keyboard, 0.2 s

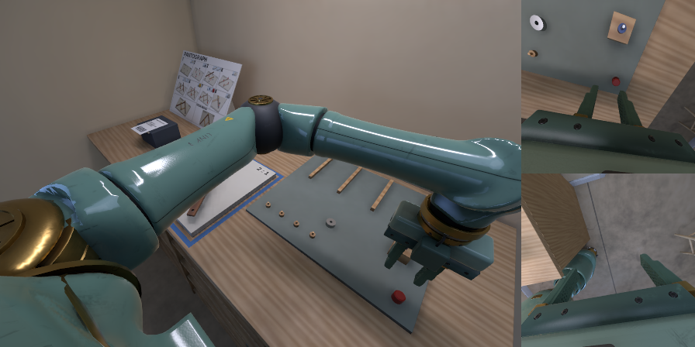R 537 214 -200, 0 100 0, 73 0 -69, 110. L 250 364 183, 0 100 0, 77 0 -64, 36. Base. Camera 1312, 0 63 77, 100 0 0

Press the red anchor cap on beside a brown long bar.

L> d13 f10 s11 q4
